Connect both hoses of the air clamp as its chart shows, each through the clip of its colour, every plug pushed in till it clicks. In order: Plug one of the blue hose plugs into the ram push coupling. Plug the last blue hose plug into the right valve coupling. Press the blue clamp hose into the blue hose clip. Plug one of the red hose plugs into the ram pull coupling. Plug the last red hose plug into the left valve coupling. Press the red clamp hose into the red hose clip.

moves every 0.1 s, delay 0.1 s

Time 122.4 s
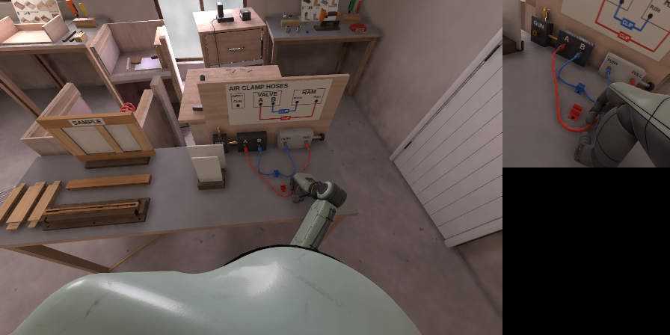C553 R545696362479598502494497600008t522537629i523576631m508552590r486549580e518663262 E528553

R498509500
R499506500
hold
hold
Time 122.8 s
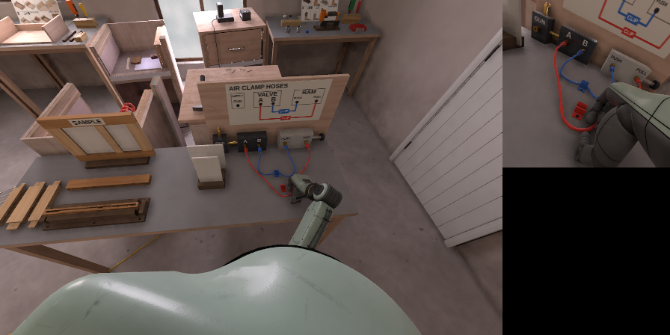C553 R543700363479598502494497600008t522537629i523576631m508552590r486549580e517664262 E528553

hold
Rt500503500i501496500
Rt500504500i501495500
Ri501495500
Ri500495500
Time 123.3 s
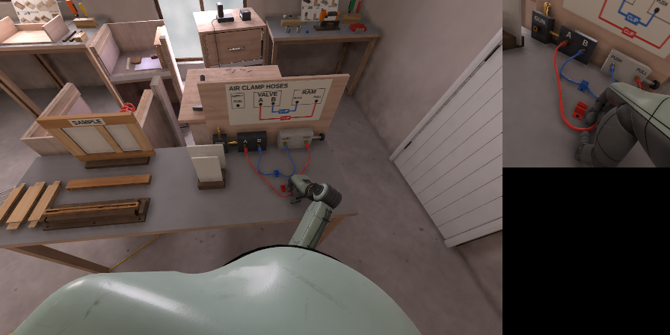C553 R543700363479598502494497600005t522539629i524573631m508552590r486549580e517664262 E528553

Rt500502500i500495500
Rt500503500i500495500
Rt500504500i501495500
Rt500504500i501495500
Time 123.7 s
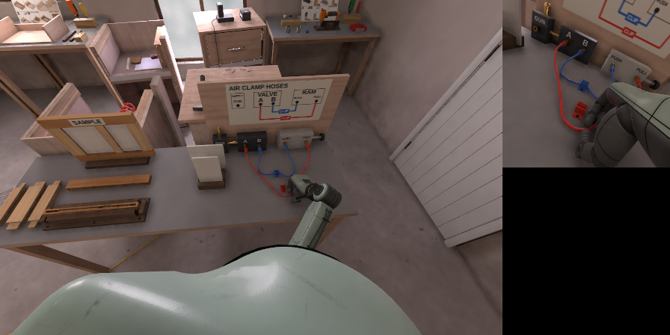C553 R543700363479598502495497600000t522541629i524567631m508552590r486549580e517664262 E528553

Rt500504500i501495499
Rt500505500i501495499
Rt500505499i501495498
Rt500504497
Rt501509494i502490493m500500497r500500497
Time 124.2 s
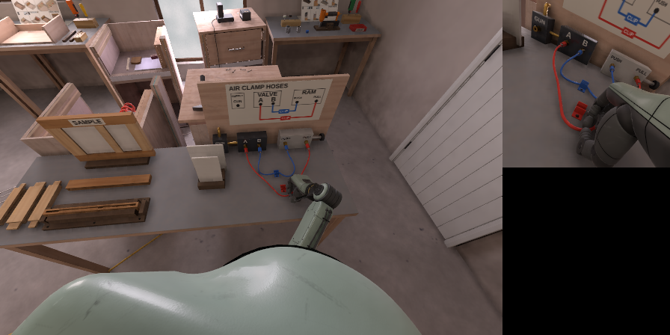C553 R543700363479598502494496600000t523545630i526564632m508552590r486549580e517664262 E528553

Rt501515491i502486490m500499496
Rt501516491i502485490r500500496
Rt500514492i500487492m500500496r500500497
Rt500510495i501491495m500500496r500500497
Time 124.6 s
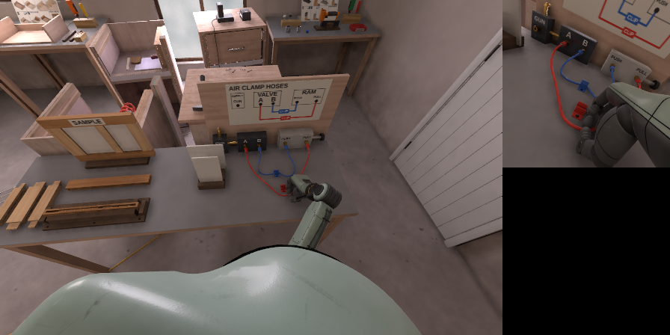C553 R543700363479598502494497600000t523545629i526563631m508551586r486549576e517664262 E528553

R499501499m500500496r500500497
Ri501490494m500500496r500501497
Rt499511494i499489493m500500496r500501497
Rt499513493i499488492m500500496r500501497
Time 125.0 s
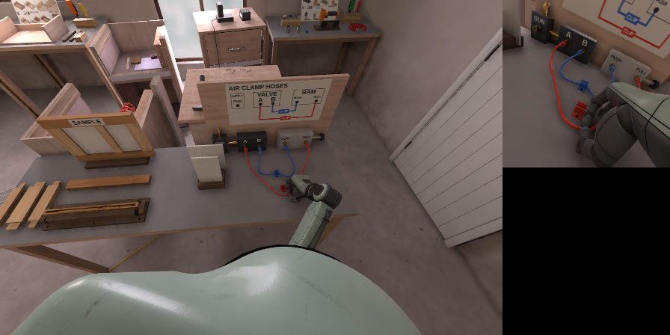C553 R543700363479598502495497600000t523546630i527563632m508552581r486549572e516664261 E528553

Rt502514492i503486491m500501497r500501497
R500501500t502515491i503485490r500501497
Rt502516491m500502498r500501498
R500498500r500501498
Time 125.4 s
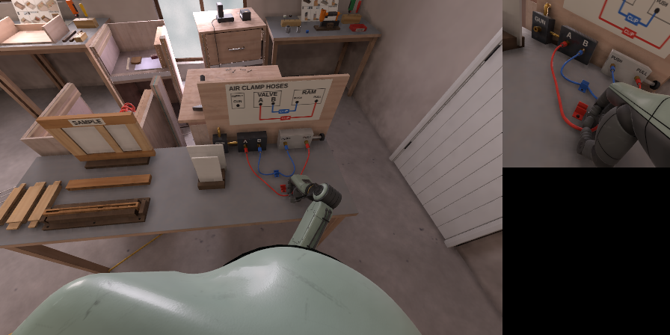C553 R543700363479598502494497600000t522546630i525563632m508553577r486551568e517664262 E528553

R500495500r500501499
R501490500500499500500t502515491
R501485501500498500500t501510494i502489493
R502484507500496500500t500508496i501492495
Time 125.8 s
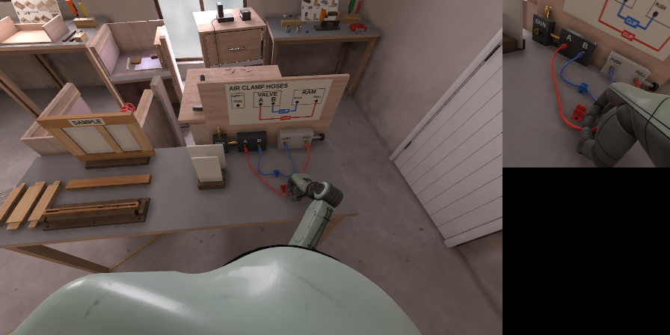C553 R543697363479598502493497600000t523546630i525563632m508554576r486552567e517664262 E528553

R503487513500493500500
R504492517499491500500
R503496520500490500500t501509495i502491494
R502498517500492501500t501510494i502490493
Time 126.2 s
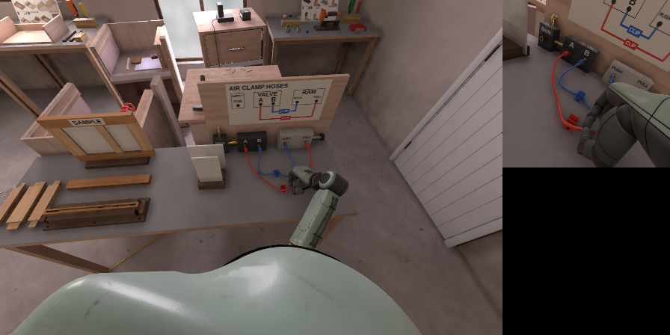C553 R544692369479598499482497598000t522545630i525563632m508554576r486552567e522661270 E528553

R502500510500495500500t502512493i503488492
R501500504t502513492i503487491
Rt502513493i503488492
Rt501508496i502492495
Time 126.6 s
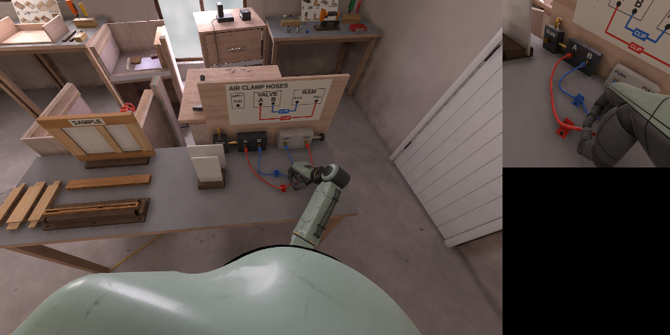C553 R545692373479598498476497597000t522545630i525563632m508554576r486552567e525659276 E528553

hold
R500500501
R499500503
R498501505
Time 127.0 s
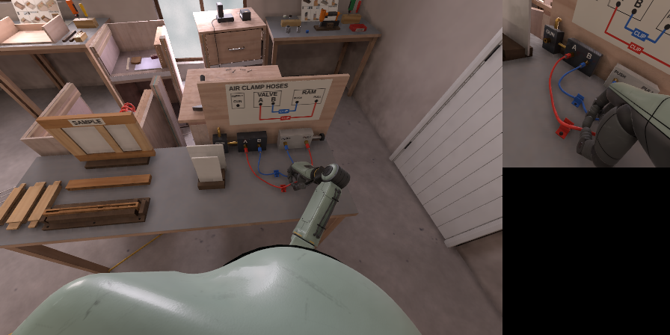C553 R545692373479598498476497597000t523545630i526563632m508554576r486552567e525659276 E528553

R498504505
R499508504
R500510502501500501500
R500511500
